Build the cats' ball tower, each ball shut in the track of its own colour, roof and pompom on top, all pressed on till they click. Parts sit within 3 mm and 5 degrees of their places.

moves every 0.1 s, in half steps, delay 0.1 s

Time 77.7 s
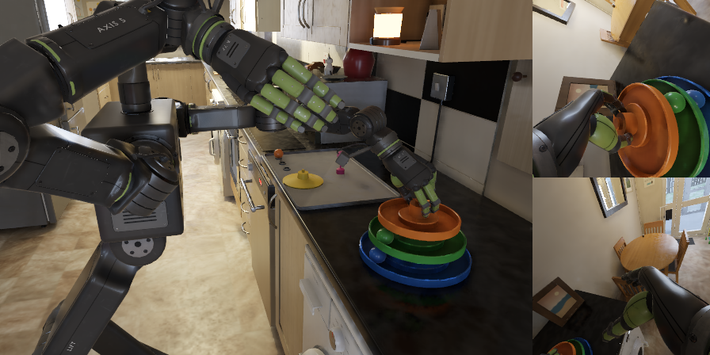C523 R517528379576561522528500404096t515488623i521606624m504606625r487607622l472604602e427527338 L587601449544588515460504592038t515481624i524428625m506428625r490457556l478458551e503563516

L498490501t500505500i500495500m500495500
L497484503t500510500i500489500m500489500r500502504l500502504
L492468512t500507500i500491500m500491500r500501503l500501503
L487450525t500504500r500502507l501502506
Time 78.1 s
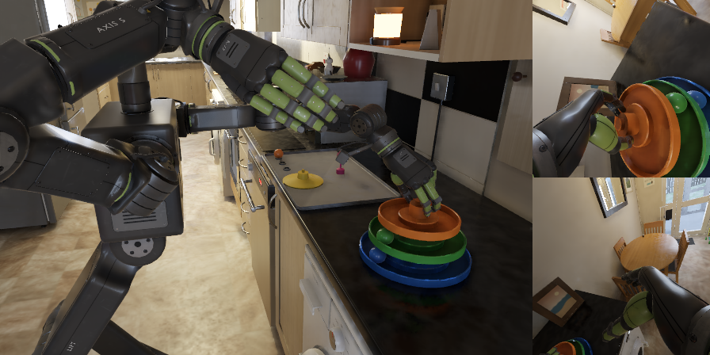C523 R517528379576561522528500404096t515488623i521606624m504606625r487607622l472604602e427527338 L586599449544588515460504592054t515489625i524420625m506420625r490458558l478459553e503561517

L479440548500494500500t500499500i500499500m500499500r500500504l501500503e491460547
L469440570500486500500t500499500r500500504l500500503
L463450585500482500500r500500502l500500502
L460462595500482500500r500500502
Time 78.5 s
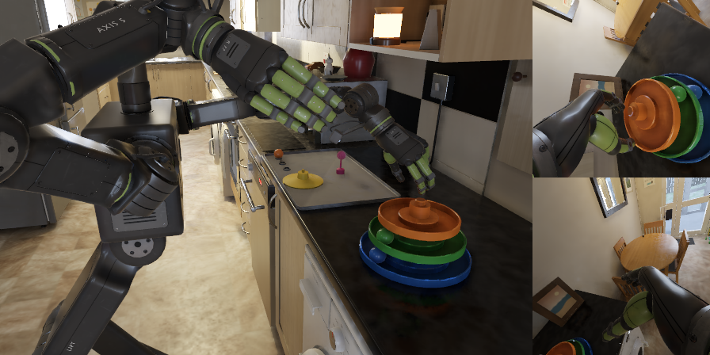C523 R517528379576561522528500404096t515488623i521606624m504606625r487607622l472604602e427527338 L581586461544588518454504589058t515490624i524417625m506417625r490459563l478460557e499553532

L459476599500480500500
L457486598499478502500r500501501l500500501e464484581
L456494600501476502500r500501501e458486578
L457498598502476501500e455490573
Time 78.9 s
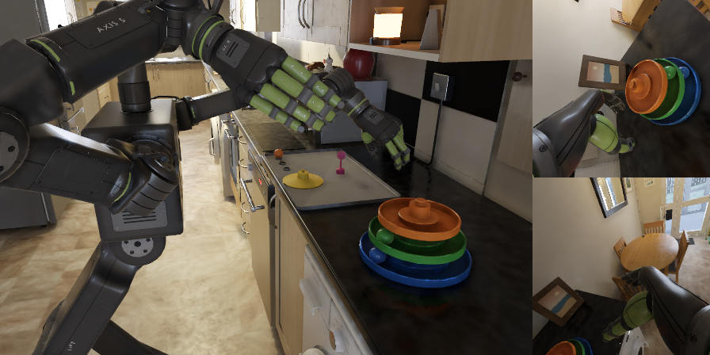C523 R517528379576561522528500404096t515488623i521606624m504606625r487607622l472604602e428527338 L572582482540588524441505581057t515490624i524417625m506417625r490459565l478460559e491550550

L457502598500476500500r500500501l501501501
L456502600500474500500
L456508600501474502500
L457512598501474502500
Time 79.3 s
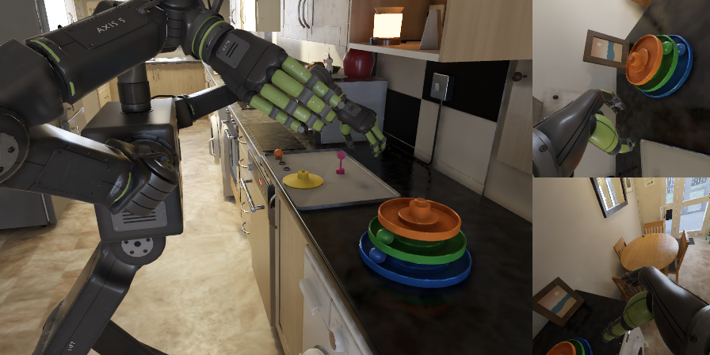C523 R517528379576561522528500404096t515488623i521606624m504606625r487607622l472604602e428527338 L564583501536588531429505570057t515490624i524417625m506417625r490460566l479461560e483550562

L457514598500474500500
L459514599500474500500e441506550
L459516599500472500500e438504547
L457516596500472500500
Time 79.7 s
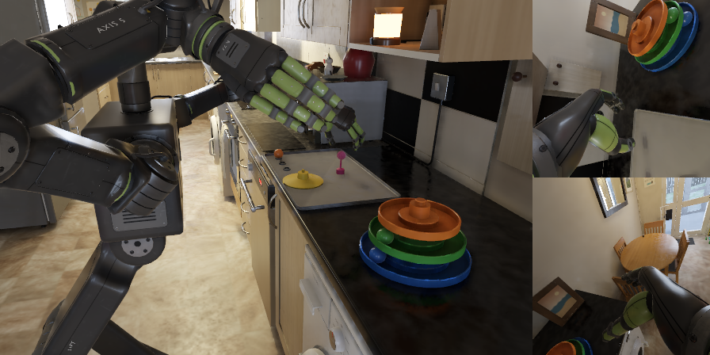C523 R517528379576561522528500404096t515488623i521606624m504606625r487607622l472604602e428527338 L554586526528588538415505552057t515490624i524417625m506417625r490460566l479461560e467553577

L458518594501472502500
L459520597501474502500
L459522597502474501500
L459524597500474500500
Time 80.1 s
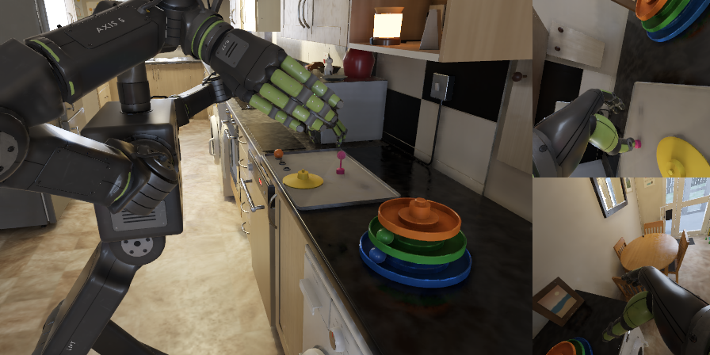C523 R517528379576561522528500404096t515488623i521606624m504606625r487607622l472604602e428527338 L544591547519588543406504534057t515490624i524417625m506417625r490460566l479461560e453557585

L460524593500474500500
L459524597502474501500e439510519
L460524593500476500500
L462524593500476500500
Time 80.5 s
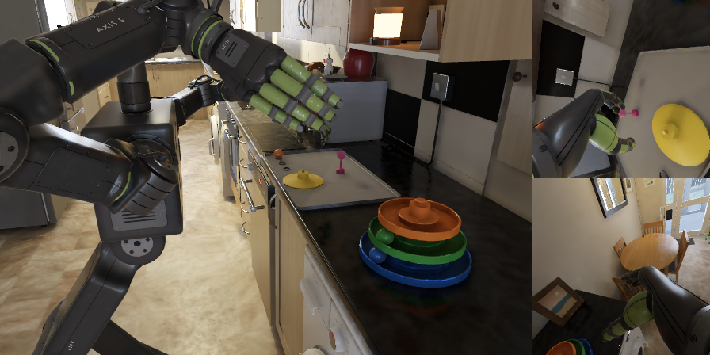C523 R517528379576561522528500404096t515488623i521606624m504606625r487607622l472604602e428527338 L535597569511588546401504515057t515490624i524417625m506417625r490460566l479461560e439560590

L462528593502478501500
L459530597502480501500
L460530595500480500500
L460530593500482500500
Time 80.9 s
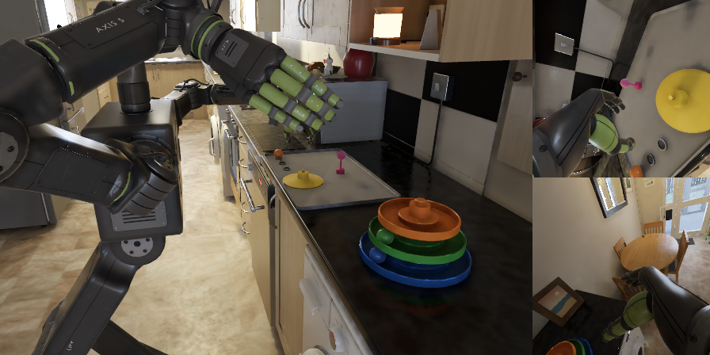C523 R517527379576561522528500404096t515488623i521606624m504606625r487607622l472604602e428527338 L526603590503588548400504498057t515490624i524417625m506417625r490460566l479461560e427564591

L463532592500486500500
L463532592500488500500
L461534591
L463534585
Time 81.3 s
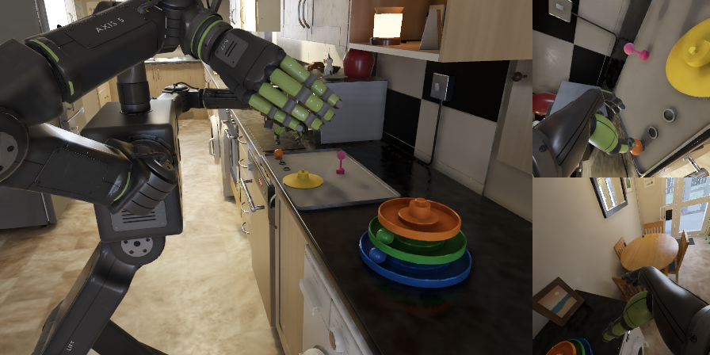C523 R517527379576561522528500404096t515488623i521606624m504606625r487607622l472604602e428527338 L517610610498588547401504488057t515490624i524417625m506417625r490460566l479461560e418566591

L471528569
L478522550
L489512526
hold
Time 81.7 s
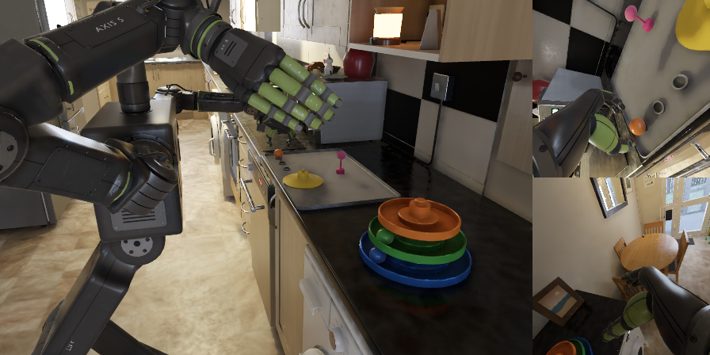C523 R516527379576561522528500404096t515488623i521606624m504606625r487607622l472604602e428527338 L511617625498588547401504488057t515490624i524417625m506417625r490460566l479461560e414567591

hold
hold
hold
hold
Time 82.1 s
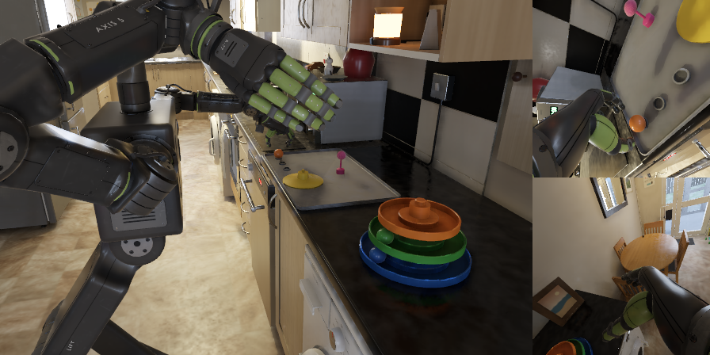C523 R516527379576561522528500404096t515488623i521606624m504606625r487607622l472604602e428527338 L511617625498588548401504488057t515490624i524417625m506417625r490460566l479461560e414567591

L503498497
L505498495
hold
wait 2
L498520506
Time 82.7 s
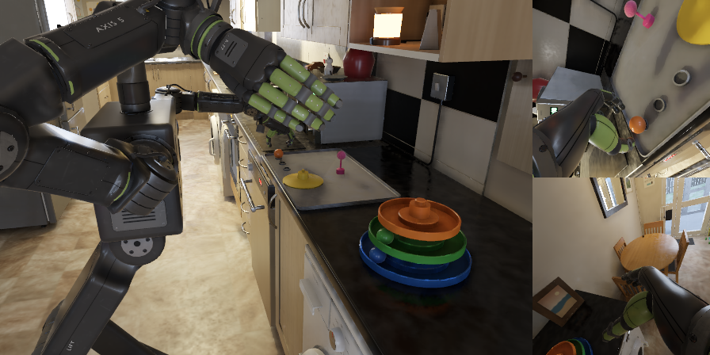C523 R517527379576561522528500404096t515488623i521606624m504606625r487607622l472604602e428527338 L511617624498588548401504488057t515490624i524417625m506417625r490460566l479461560e414567591

L499540510
L500544508
L501536504
L499522502
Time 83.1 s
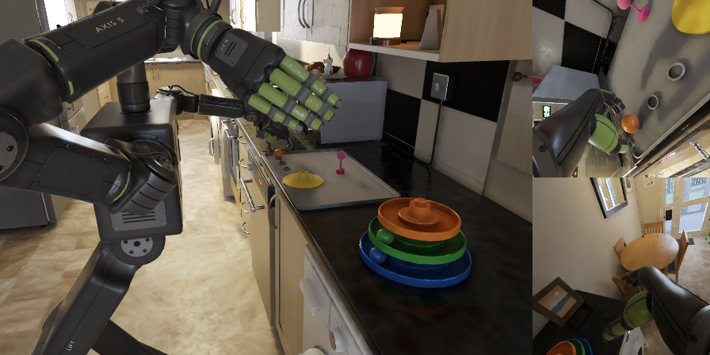C523 R516527379576561522528500404096t515488623i521606624m504606625r487607622l472604602e428527338 L511625626498588548401504488057t515490624i524417625m506417625r490460566l479461560e415568591

hold
hold
hold
L501498498t500495500i500505500m500505500
hold
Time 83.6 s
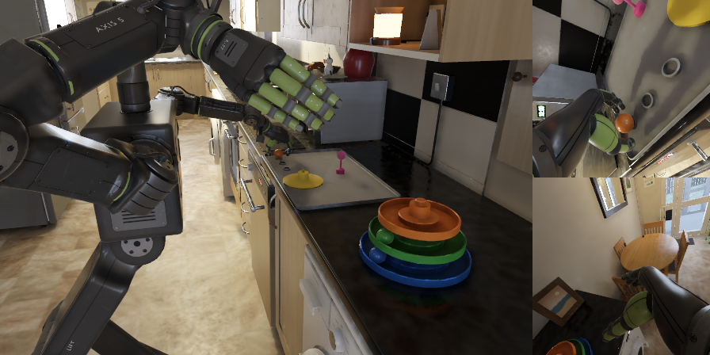C523 R516527379576561522528500404096t515488623i521606624m504606625r487607622l472604602e428527338 L511627626498588548401504488057t515490624i524417625m506417625r490460566l479461560e415568591

Lt500495500i500505500m500505500
Lt500496500i500505500m500505500
Lt500496500i500505500m500505500
Lt500496500i500505500m500505500
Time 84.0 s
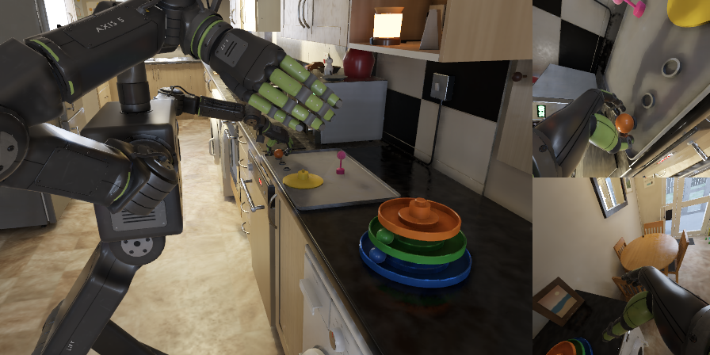C523 R516527379576561522528500404096t515488623i521606624m504606625r487607622l472604602e428527338 L511627626498588548401504488046t515484624i524423625m506423625r490460566l479461560e415568591

Lt500496500i500505500m500505500
Lt500496500i500505500m500505500
Lt500496500i500505500m500505500
Lt500499500i500501500m500505500
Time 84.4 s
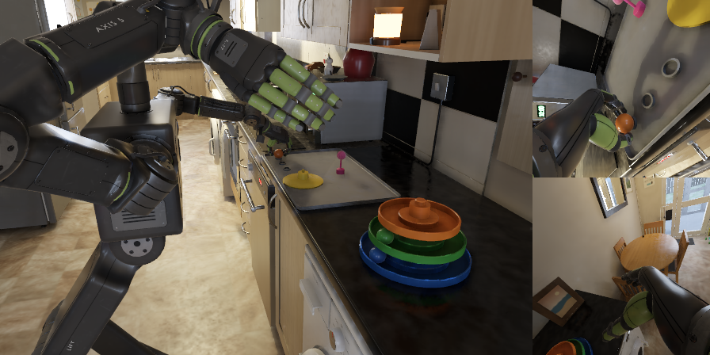C523 R516527379576561522528500404096t515488623i521606624m504606625r487607622l472604602e428527338 L511627626498588548401504488035t515480625i524430625m506430626r490460566l479461560e415568591

L501494498i500501500m500501500
L501486498t500492498i499504499m500503498r500500499l500500499
L500476500t501485497i499507499m500505498r500500497l500500497
L500466500t501486497l501500497
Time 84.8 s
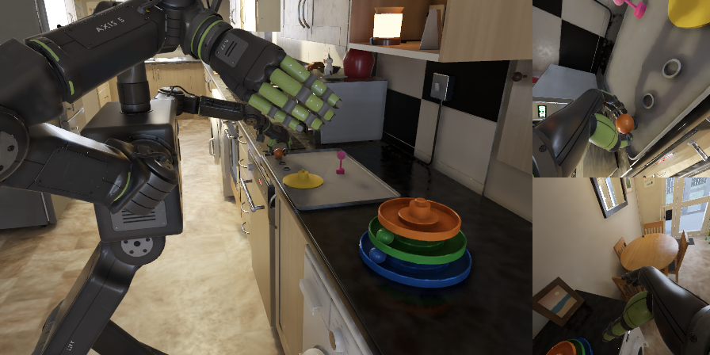C523 R517527379576561522528500404096t515488623i521606624m504606625r487607622l472604602e428527338 L511625626498588548401504488033t515479624i524431625m506432625r490460566l479461559e415567591

L501458498i499507498m500506498r500500497
L501454498r500500497l501499497
L502464499
L502482499r500500497
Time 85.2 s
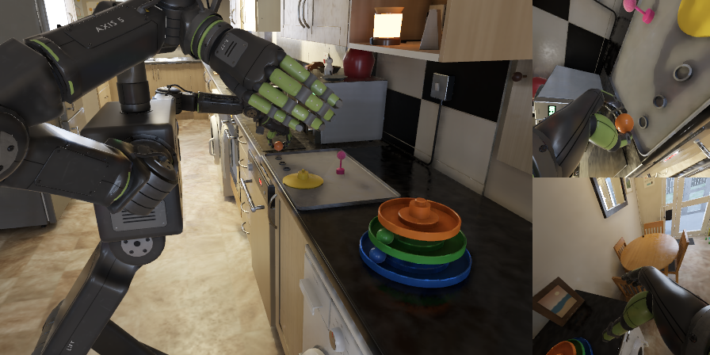C523 R516527379576561522528500404096t515488623i521606624m504606625r487607622l472604602e428527338 L511616626498588548401504488031t515478624i524431625m507432625r490460562l479461556e414567591

Lt501487497r500500497l500500498
Lt501486497i499508498m499506498l500500498
L501500498r500499497l500500498
L505498481t501485497m500507498l500499498
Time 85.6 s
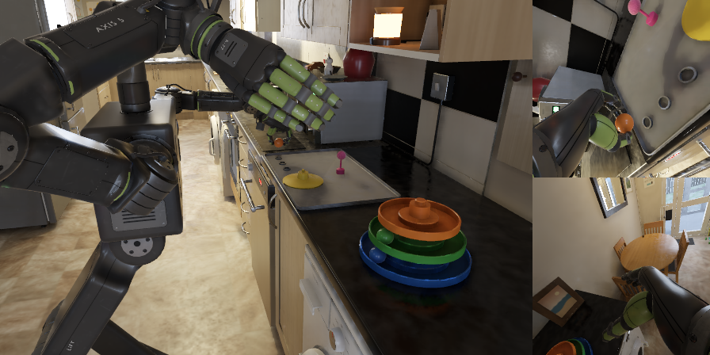C523 R516527379576561522528500404096t515488623i521606624m504606625r487607622l472604602e428527338 L511615626498588548401504488031t515478624i524431625m506432625r490460558l479460553e414567591

L516496448500502500500
L526492420502506501500r499499499
L532490403502512501500t501484497l500499499
L534486397501516498500r499499499
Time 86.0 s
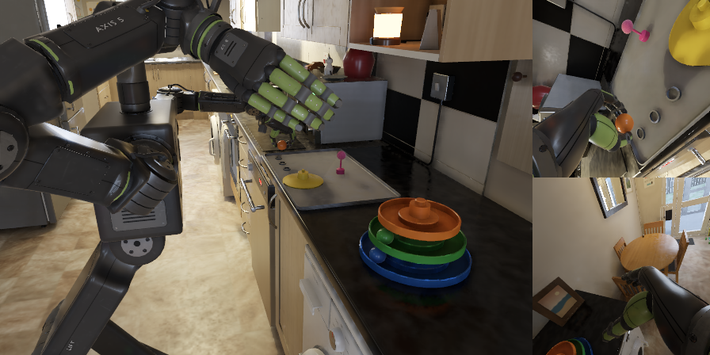C523 R516527379576561522528500404096t515488623i521606624m504606625r487607622l472604602e428527338 L516614611500588548400504493031t515478624i524431625m507432625r490458557l479459551e417567591

Re501500498 L532484395501520498500i499509498r500498499e527490501
L531484399502522501500t501483496m499508497
L533480399502522501500
L531484399500524500500
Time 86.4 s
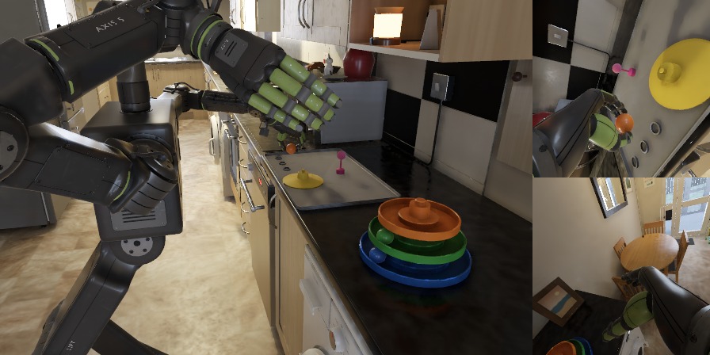C523 R516527379576561522528500404096t515488623i521606624m504606625r487607622l472604602e428527338 L524611589508587549400505508031t515478624i524431625m506432625r490457556l478458551e424565591

L532482397501526498500
L531480399501526498500
L531480399500526500500
L531480399500526500500e558488491
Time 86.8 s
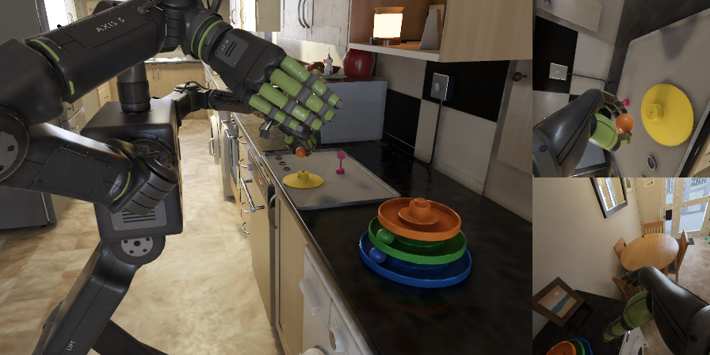C523 R517527379576561522528500404096t515488623i521606624m504606625r487607622l472604602e428527338 L531607566519587547404506528031t515478624i524431625m506432625r490457556l478458551e435564591

L531480401501528498500e557486488
L531480399502528499500e562486486
L530480398502528499500e568486479
L531480401501528498500e564488478
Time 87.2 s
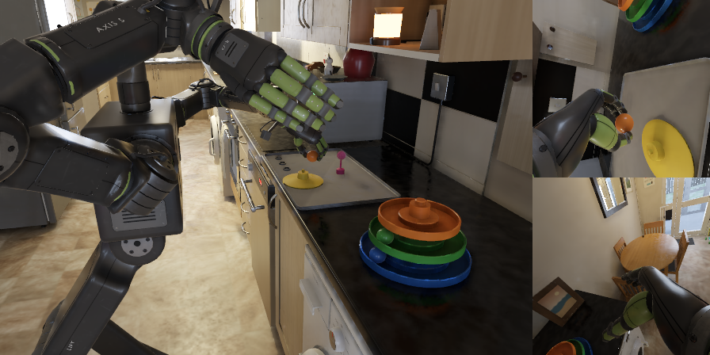C523 R517528379576561522528500404096t515488623i521606624m504606625r487607622l472604602e428527338 L538603544529586543412506547031t515478624i524431625m506432625r490457556l478458551e449561587

L531482401500530500500e566484472
L530482403500530500500
L531482401501528498500
L531482401501526498500
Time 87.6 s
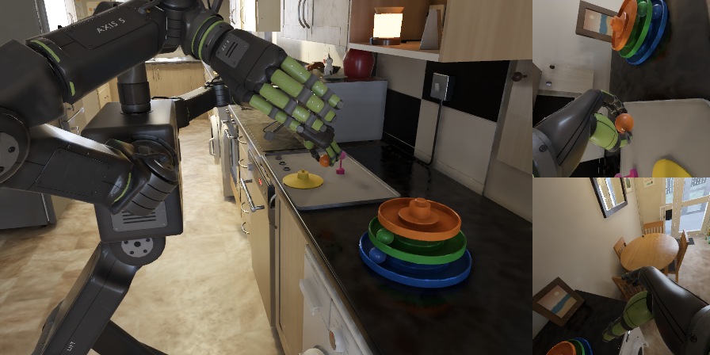C523 R517528379576561522528500404096t515488623i521606624m504606625r487607622l472604602e428527338 L546599521538585536425506565031t515478624i524431625m506432625r490457556l478458551e463558580

L531484401501528498500
L531484401501526498500e564484449
L529484400501526498500e560482446
L531484401501524498500
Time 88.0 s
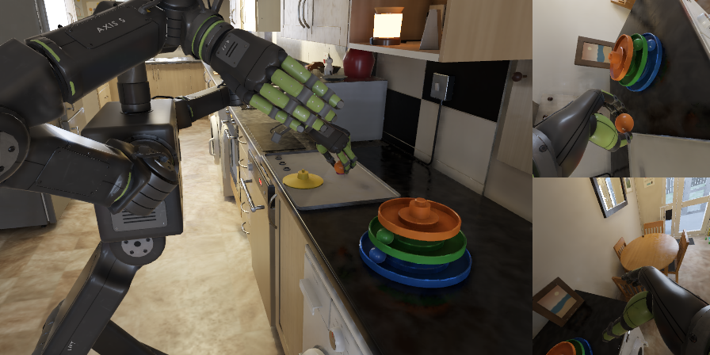C523 R517528379576561522528500404096t515488623i521606624m504606625r487607622l472604602e428527338 L553596499545585529439505579031t515478624i524431625m506432625r490457556l478458551e478555569

L531486401501524498500
L529488400501522498500
L530490403501520498500
L531492401501518498500e546492423
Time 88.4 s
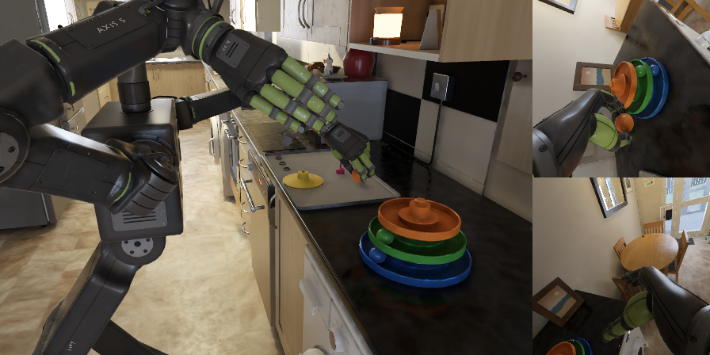C523 R517528379576561522528500404096t515488623i521606624m504606625r487607622l472604602e428527338 L561593476550584522453505588031t515478624i524431625m506432625r490457556l478458551e490554553

L530494403501516498500e544492414
L528496402501510498500e538498413
L528502404e533504409
L525506416e525506416
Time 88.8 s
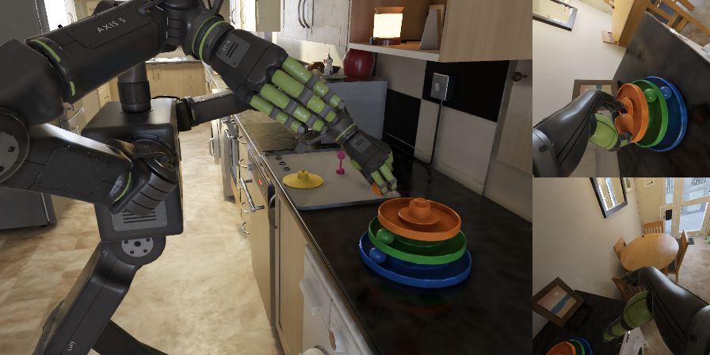C523 R517528379576561522528500404096t515488623i521606624m504606625r487607622l472604602e428527338 L568593454551584518460504592031t515478624i524431625m506432625r490457556l478458551e499553534

L519508437
L512504462
L504500486
hold
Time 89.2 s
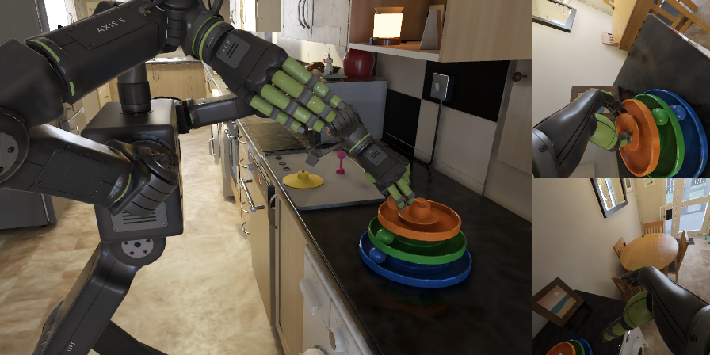C523 R517528379576561522528500404096t515488623i521606624m504606625r487607622l472604602e428526338 L572595444552584519460504592031t515478624i524431625m506432625r490457556l478458551e501555524

hold
hold
hold
hold
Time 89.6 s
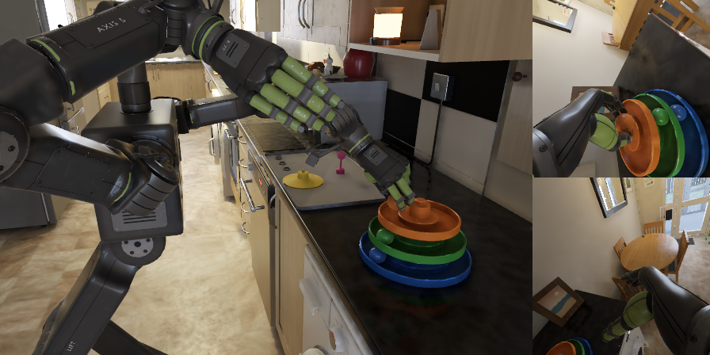C523 R517528379576561522528500404096t515488623i521606624m504606625r487607622l472604602e428527338 L571595444552584518460505592031t515478624i524431625m506432625r490457556l478458551e501555524

L495498503
L495496505
hold
Li498510498m501507498
